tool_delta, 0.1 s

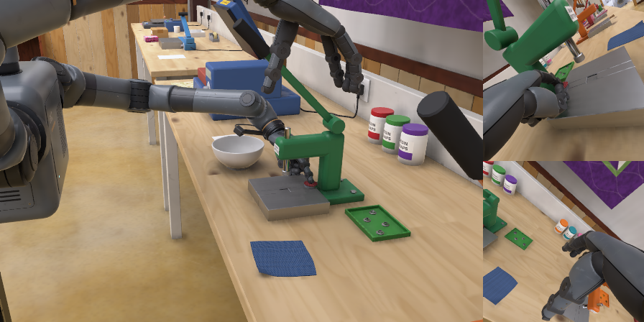R 97 153 677, 0 100 0, 97 0 26, 96, tips 17 -13 122, 29 106 124, 6 107 125, -18 107 121. L 140 502 1093, 19 93 -31, -64 36 68, 0, tips 35 -78 94, 30 -112 120, 6 -41 64, -13 -38 59. Camera 524, 0 38 93, 100 0 0

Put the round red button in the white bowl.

R500501500 L500499500499500500500t500500500i500503501m500500500r501500501
